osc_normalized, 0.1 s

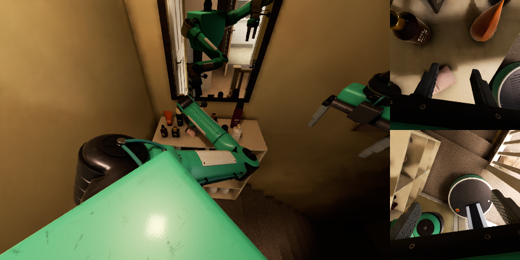R 543 -5 408, 5 1 -100, -16 -99 -2, 110. L 510 502 83, 32 -5 -94, -44 -89 -10, 50. Camera 110 61 673, 46 53 -72, 75 -66 0

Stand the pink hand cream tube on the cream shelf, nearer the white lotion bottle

[0.000, 0.000, 0.000, 0.000, 0.000, 0.000, -1.00, -0.003, 0.013, 0.008, 0.040, 0.045, -0.086, 0.04]
